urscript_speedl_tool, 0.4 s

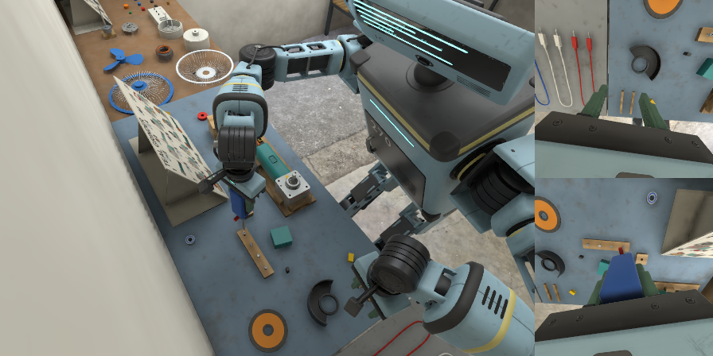R -44 661 412, 0 100 0, -76 0 65, 42. L 231 695 190, 0 100 0, -40 0 92, 56. Base. Camera 861, 2 81 59, 100 -3 0

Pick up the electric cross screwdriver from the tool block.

speedl(in_tool([0.002, 0.000, -0.006, 0.00, 0.00, 0.00]), a=5) # right
rq_move(181) # right
speedl(in_tool([0.000, 0.000, 0.000, 0.00, 0.00, 0.00]), a=5) # left
rq_move(125) # left
set_base([0.000, 0.000, 0.000])
